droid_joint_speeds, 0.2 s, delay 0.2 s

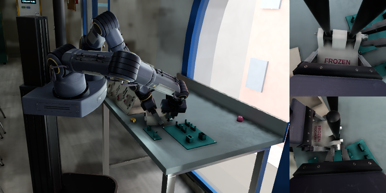R joints 32 73 46 82 -39 49 -78, 522 -68 60, -9 60 -80, 99 14 0, 21. L joints -65 83 -39 107 22 -7 39, 470 -7 21, 55 8 -83, 14 -99 0, 104. Torso joints 589. Base. Camera 449 -1210 563, -5 94 -34, 100 6 4

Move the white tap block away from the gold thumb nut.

[0.01, -0.02, 0.01, 0.00, 0.01, 0.01, 0.00, 0.66, 0.00, 0.00, 0.00, 0.00, 0.00, 0.00, 0.00, 0.15, 0.000, 0.000, 0.000, 0.00]
